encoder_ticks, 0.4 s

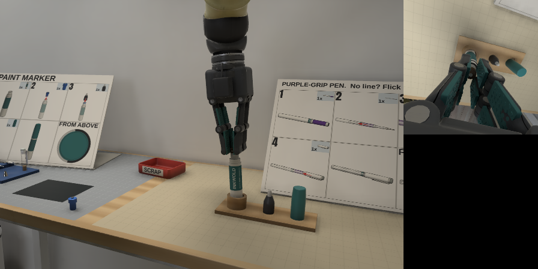R joints 143 9 40 103 -42 -59 25, 694 10 138, 6 -10 -99, 49 -86 11, 12. Torso joints 405. Camera 272 -453 269, 59 79 -18, 81 -59 2
3676,2147,2498,3222,1570,1379,2333,12,405

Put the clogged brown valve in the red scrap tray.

3681,2146,2501,3224,1574,1379,2335,0,405
